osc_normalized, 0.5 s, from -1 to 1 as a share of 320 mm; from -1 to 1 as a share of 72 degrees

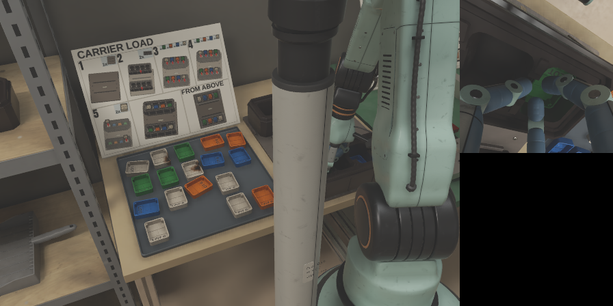R 299 -95 68, 0 14 -99, 2 99 14, 14, tips 0 -14 146, 14 7 147, -14 7 146. Base. Camera -282 371 744, 70 -26 -67, -37 -93 -2

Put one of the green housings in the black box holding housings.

[-0.003, 0.046, 0.077, 0.000, 0.000, 0.000, 0.72, 0.000, 0.001, -0.004, -0.003, 0.000, -0.001, 0.000, 0.000, 0.000, 0.000, 0.000, 0.000]
